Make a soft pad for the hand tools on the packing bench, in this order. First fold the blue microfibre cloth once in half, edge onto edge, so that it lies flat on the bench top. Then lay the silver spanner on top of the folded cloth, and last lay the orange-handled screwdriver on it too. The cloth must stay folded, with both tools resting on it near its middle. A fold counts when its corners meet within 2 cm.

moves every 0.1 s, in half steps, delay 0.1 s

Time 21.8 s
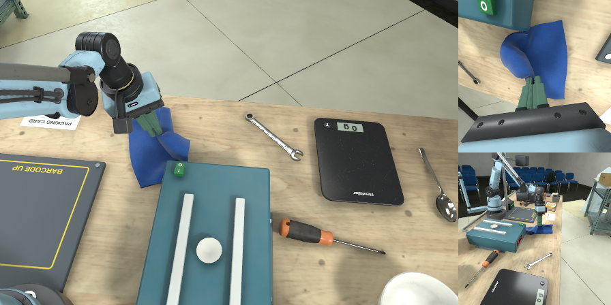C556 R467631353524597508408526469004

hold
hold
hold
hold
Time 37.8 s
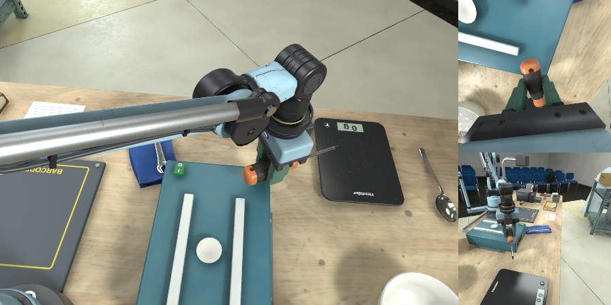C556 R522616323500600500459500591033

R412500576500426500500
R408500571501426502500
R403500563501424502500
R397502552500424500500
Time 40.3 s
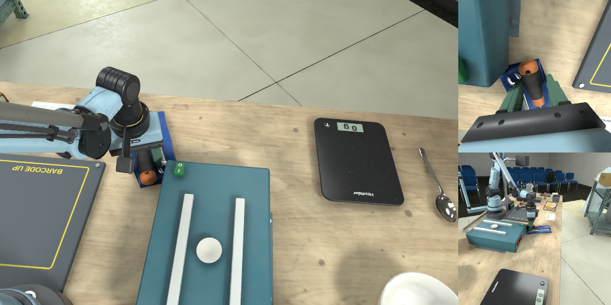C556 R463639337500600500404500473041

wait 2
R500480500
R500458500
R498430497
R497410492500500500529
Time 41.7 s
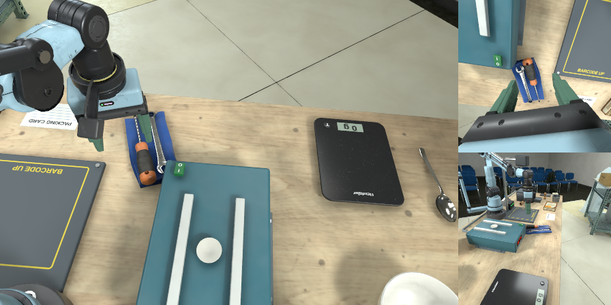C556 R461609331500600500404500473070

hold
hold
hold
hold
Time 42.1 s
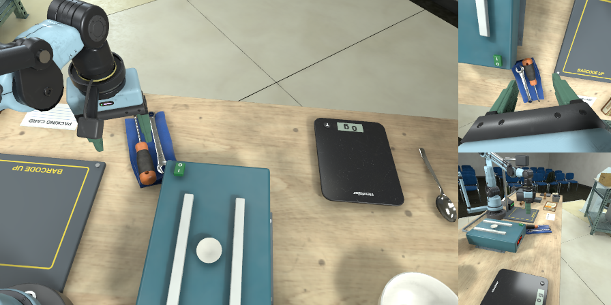C556 R461609331500600500404500473070

hold
hold
hold
hold
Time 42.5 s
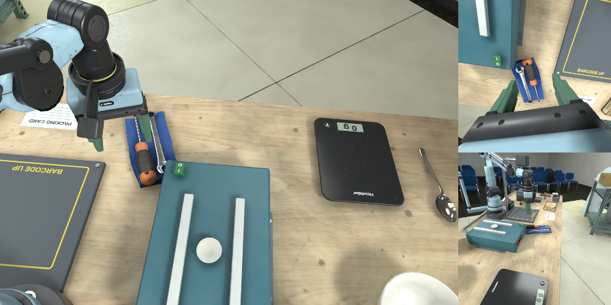C556 R461609331500600500404500473070

done
